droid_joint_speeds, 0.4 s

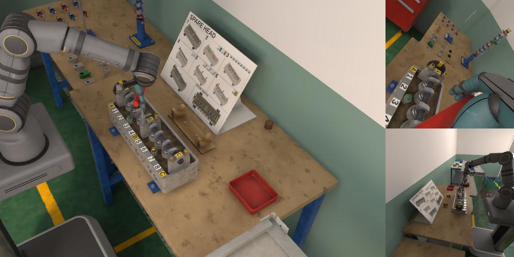R joints 29 15 -1 99 37 78 -115, 423 -100 266, 0 -1 -100, 31 95 -1, 81, tips 12 -9 104, 18 87 105, 4 87 105. Torso joints 585. Base. Camera 29 -981 1101, 39 58 -72, 84 -54 2

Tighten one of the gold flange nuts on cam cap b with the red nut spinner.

[-0.10, -0.56, -0.02, 0.67, 0.11, -1.02, 1.12, 0.00, 0.000, 0.000, 0.000, 0.000, 0.000, 0.000, 0.000, 0.000, 0.000, 0.000, 0.000, 0.000, 0.000]
